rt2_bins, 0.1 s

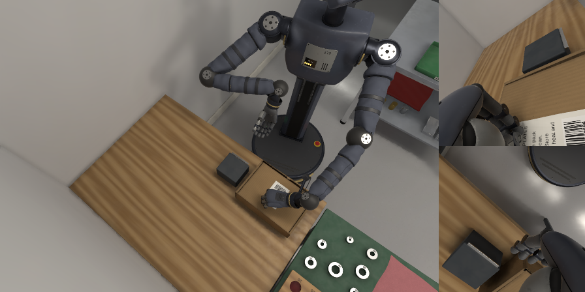R 407 -151 211, 91 -18 -38, -37 7 -93, 90, tips 15 -6 125, 21 99 126, 4 99 126, -13 100 121, -28 100 105. L 650 4 99, 3 -22 -97, -11 97 -23, 0, tips 15 -45 123, 21 -52 126, 4 -50 125, -12 -51 122, -28 -52 109. Base. Camera 1051 5 1386, -39 -22 -89, -39 92 -5

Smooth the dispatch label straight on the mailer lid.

0 128 128 128 128 128 128 16 128 128 128 128 128 128 128 128 128 128 128 128 128 128 128 129 133 128 128 128 128 255 128 128 128 128 128 128 128 128 128 128 128 128 128 128 128 128 128 128
